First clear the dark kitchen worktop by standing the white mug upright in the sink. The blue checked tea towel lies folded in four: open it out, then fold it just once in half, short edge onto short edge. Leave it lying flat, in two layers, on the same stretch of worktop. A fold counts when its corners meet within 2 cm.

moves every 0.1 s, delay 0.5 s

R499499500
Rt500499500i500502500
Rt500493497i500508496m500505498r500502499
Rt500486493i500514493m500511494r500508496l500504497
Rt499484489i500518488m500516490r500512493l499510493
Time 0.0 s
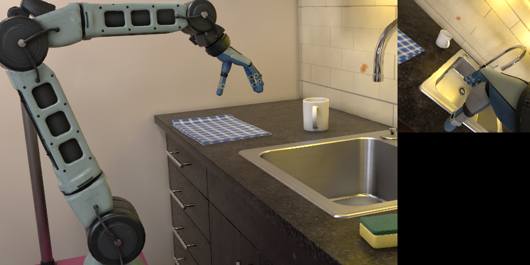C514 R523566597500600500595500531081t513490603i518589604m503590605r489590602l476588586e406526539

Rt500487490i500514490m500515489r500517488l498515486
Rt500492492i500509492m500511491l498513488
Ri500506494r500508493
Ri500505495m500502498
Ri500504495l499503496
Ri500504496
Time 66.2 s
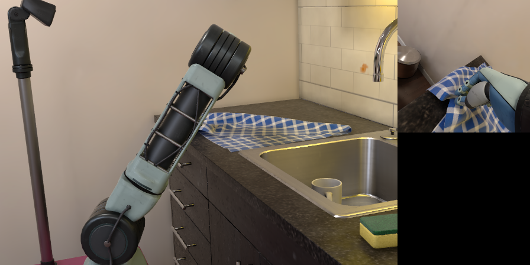C514 R493601679500600500446500584000t513529606i521540605m506543606r492535547l482535543e511540556

R502495501501501500500
R515481508504505500500
R528469514507508500500
R536467518508510500500
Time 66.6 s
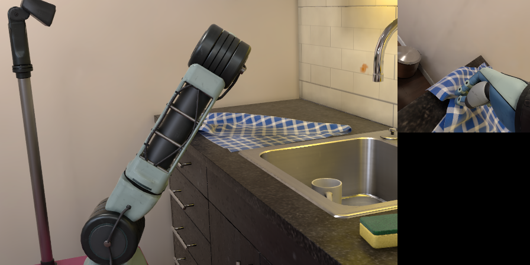C514 R493601679500600500446500584000t513529606i521540605m506543606r492536547l482535543e511540556

R540470520509511500500
R541473521509510500500
R542476521509510500500e509507508
R542478522509511500500e509508510
R542480522509511500500
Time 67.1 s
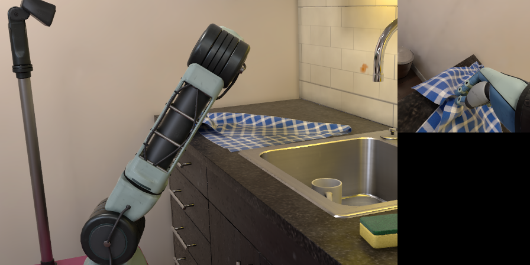C514 R502592684500600507453494588000t513529606i521540605m506543606r492536547l482535543e511539555

R543482522509510499500
R544484522509510499500
R545486523509510500500
R542489525508510500500
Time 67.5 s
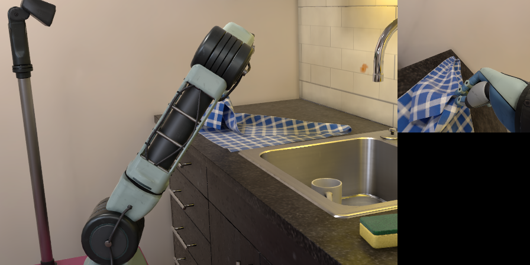C514 R521581694501598520468482593000t513529606i521540605m506543606r492536547l482535543e515542559

R534495532509511500500
R526502541509511499500
R517508546509510499500
R512512549509511500500
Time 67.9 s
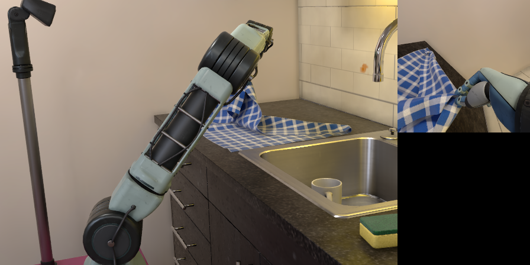C514 R541573705505595532483469594000t513529606i521540605m506543606r492536547l482535543e519547566

R509515549509511500500
R508517549509510499500
R509520549509510499500
R508518543509510500500
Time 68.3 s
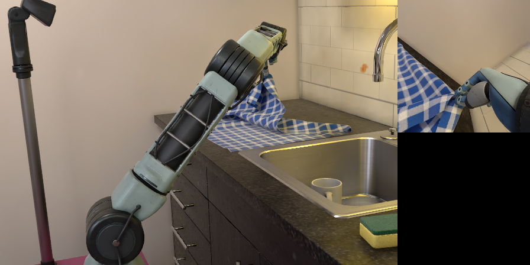C514 R555573721511590542497458591000t513529606i521540605m506543606r492536547l482535543e520552581

R504510525
R500503508502502499500
hold
R498499499
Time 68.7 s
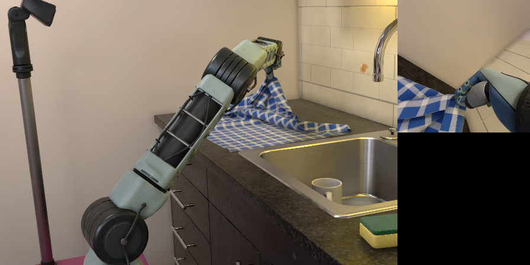C514 R560580743518584551511446584000t513529606i521540605m506543606r492536547l482535543e516559601

hold
hold
R499498498
hold
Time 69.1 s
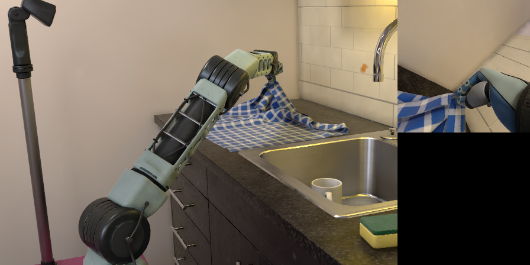C514 R562584752522581555517441579000t513529606i521540605m506543606r492536547l482535543e513561607

hold
hold
hold
hold
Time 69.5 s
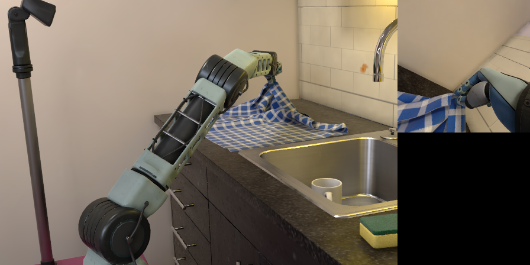C514 R562584753522581555517441579000t513529606i521540605m506543606r492536547l482535543e513561607

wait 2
Re495498502
R499498499
Re491496504
hold
Re490496505
hold
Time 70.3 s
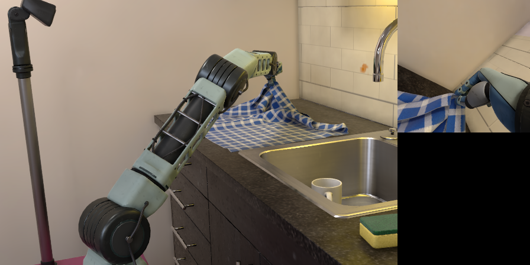C514 R562584752522581555517441579000t513529606i521540605m506543606r492536547l482535543e512560607

Re491496505
hold
Re493497504
hold
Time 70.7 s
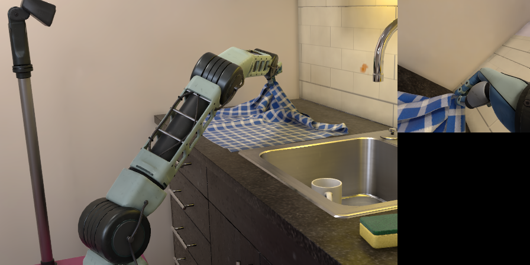C514 R562584752522581555517441579000t513529606i521540605m506543606r492536547l482535543e509559609

hold
R500498499
hold
hold
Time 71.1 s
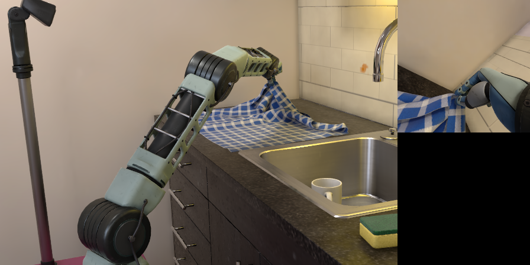C514 R562584752522581555517441579000t513529606i521540605m506543606r492536547l482535543e506557610

hold
hold
hold
R503507516505506500500
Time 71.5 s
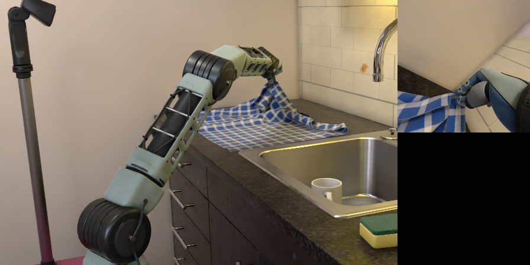C514 R562584752522581555517441579000t513529606i521540605m506543606r492536547l482535543e505557610

R507515532509511500500
R507520539511513500500
R507518536511512500500
R505519532507508500500
R504519526
R503520522
R503520518
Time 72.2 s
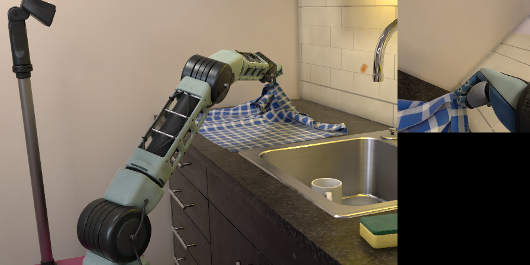C514 R564589762527576559525435572000t513529606i521540605m506543606r492536547l482535543e501565622

R501511511
hold
R500498499
hold
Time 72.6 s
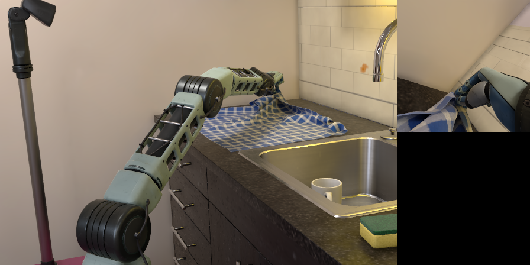C514 R567596774533571562532430563000t512529606i521540605m506543606r492536547l482535543e498576634

hold
R499498499
hold
hold
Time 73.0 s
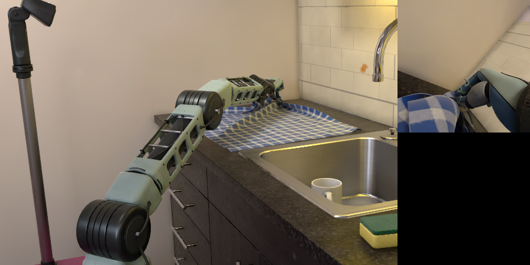C514 R568602779533571562532430563000t512529606i521540605m506543606r492536547l482535543e497585640

hold
Rt501511497i499500500m499499498r500500501l500500501
Rt500496498i500512501m499512499r500498505l500499503
Rt500487499i499521501m500519500l501498506
Rt500483499i500521500m499517500r500498506l500499504
Rt500488500i499514499m500511500
Rt500495500r500500502l500500501
Rr500500501l500500501
Rr500500501l500500501
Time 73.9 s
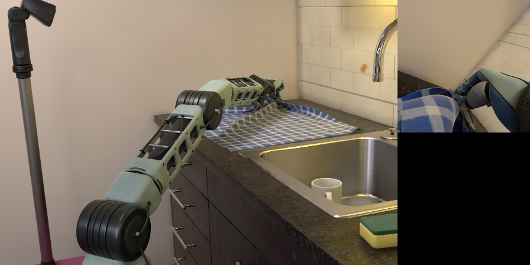C514 R568602779533571562532430563013t513526604i521550606m506553605r492534551l482534546e497585640

Rl500500501
R499495497
R496477490l501499501
R492460482499500500500
